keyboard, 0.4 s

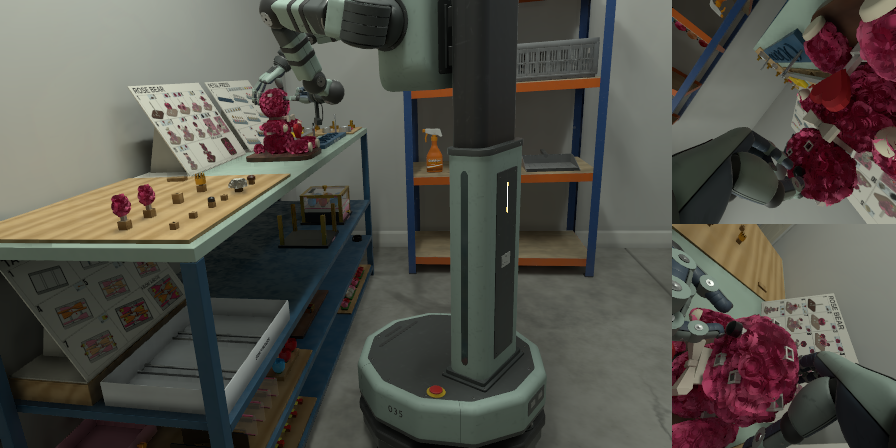R -227 58 1732, -12 98 17, -83 0 -56, 81, tips 12 -10 103, 18 84 105, 4 89 105, -11 90 102. L -153 51 1652, -96 -1 29, -29 0 -96, 6, tips 13 -26 104, 13 -52 105, 5 -37 62, -8 -34 55. Base. Camera 1026, -2 28 96, 100 7 0

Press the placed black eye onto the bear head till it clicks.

R> index 1 -4 0
